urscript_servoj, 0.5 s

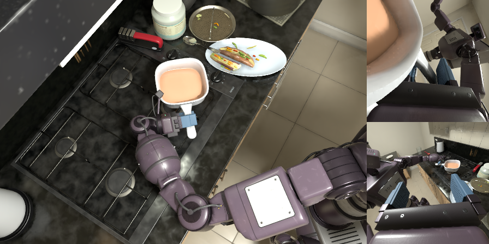R joints 65 40 -7 100 -48 80 -29, 504 -107 519, -34 93 -15, 94 34 -1, 94. L joints -4 66 5 77 -25 107 -44, 388 531 140, -4 -100 0, -59 2 81, 44. Torso joints 275. Camera -48 628 1130, 40 -6 -92, -23 -97 -3
servoj([1.1346, 0.6971, -0.1226, 1.7501, -0.8324, 1.3965, -0.5104]) # right
rq_move(0) # right
servoj([-0.0628, 1.1600, 0.0815, 1.3524, -0.4308, 1.8595, -0.7676]) # left
rq_move(135) # left
set_torso([0.275])

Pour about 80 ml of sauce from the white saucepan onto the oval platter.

servoj([1.1319, 0.6979, -0.1210, 1.7520, -0.8315, 1.3966, -0.5106]) # right
servoj([0.0079, 1.0891, 0.0079, 1.5580, -0.4847, 1.7137, -0.7325]) # left
rq_move(161) # left
